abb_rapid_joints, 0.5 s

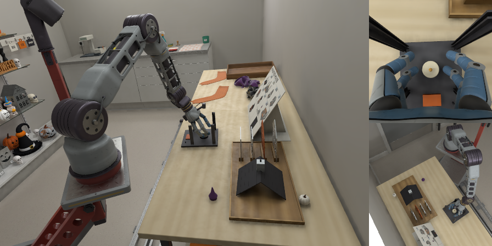R joints -45 56 103 106 -30 47, 690 329 52, 46 -21 -86, -41 -91 0, 63, tips 18 -39 147, 18 40 147, -18 36 147, -18 -35 147. Torso joints 558. Base. Camera 358 -757 702, 18 87 -46, 96 -26 -12
MoveAbsJ [-44.6,55.6,103.4,106.1,-29.7,47.2], vmax, fine, tool0;
g_MoveTo 62.9;
Set_thumb [18.4,-39.2,147.0];
Set_index [18.4,39.8,146.6];
Set_middle [-18.4,35.7,147.3];
Set_ring [-18.4,-35.3,147.1];
Set_torso [558.1];
Set_base [0.0,0.0,0.0];

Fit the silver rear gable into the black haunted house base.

MoveAbsJ [-44.6,54.0,104.0,107.8,-30.0,45.3], vmax, fine, tool0;
g_MoveTo 52.8;
Set_thumb [18.4,-32.5,147.0];
Set_index [18.4,33.4,146.7];
Set_middle [-18.4,33.0,146.7];
Set_ring [-18.4,-33.0,147.0];
